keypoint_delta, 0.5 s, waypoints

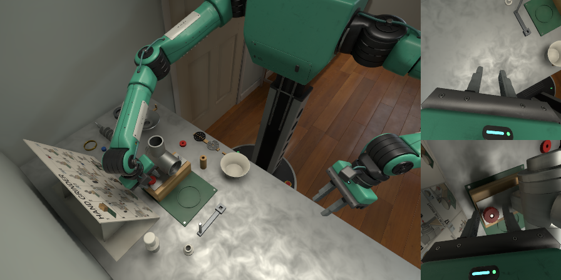R -202 760 434, 22 94 26, 69 -33 64, 47. L 310 601 271, -43 89 -17, -22 8 97, 33. Base. Camera 864, 1 77 63, 100 -2 0

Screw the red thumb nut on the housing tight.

R500500499564491481439509521 L500500500
